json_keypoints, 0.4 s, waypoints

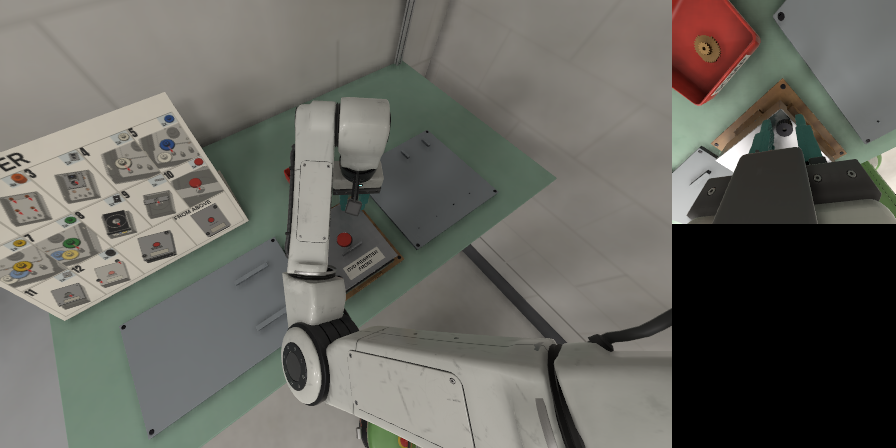R 711 -36 56, 2 1 -100, -52 -86 -1, 33. Base. Head -34 64. Camera 493 160 540, 36 -25 -90, -57 -82 0
{"arm": {"points": [708.8, -36.8, 175.5, 724.3, -13.4, 55.9, 697.0, -58.6, 55.2]}, "base": [0.0, 0.0, 0.000], "head": [-0.602, 1.119]}

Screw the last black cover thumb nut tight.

{"arm": {"points": [708.3, -36.2, 174.8, 722.9, -14.5, 55.2, 697.5, -56.2, 54.5]}}
